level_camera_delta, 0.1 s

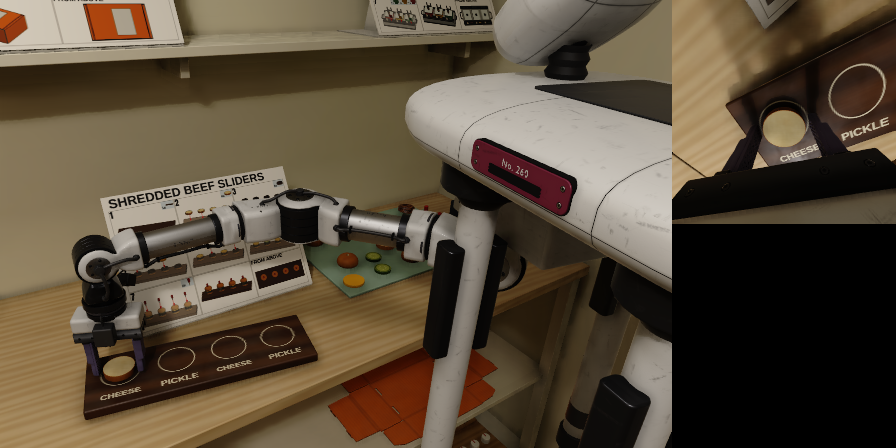R -387 636 707, 0 100 -1, 99 0 17, 66. Base. Camera 673, 1 43 90, 100 -2 0

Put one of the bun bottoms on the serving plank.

R500500500500500500503
